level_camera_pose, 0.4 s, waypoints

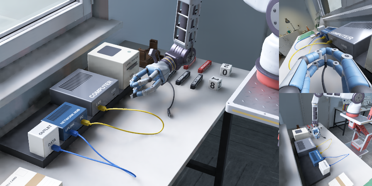R 9 836 1435, -70 25 -67, -61 28 74, 0, tips 18 -4 145, 18 5 146, -18 9 145, -18 -9 145. Base. Camera 1661, 1 51 86, 100 -2 0
R502709609430525433439528574000t500500500i500500500m500500500r500500500 B500500500

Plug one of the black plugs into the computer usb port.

R503707608423524441454543578000t500532476i500455461m500458467r500543466 B500499500
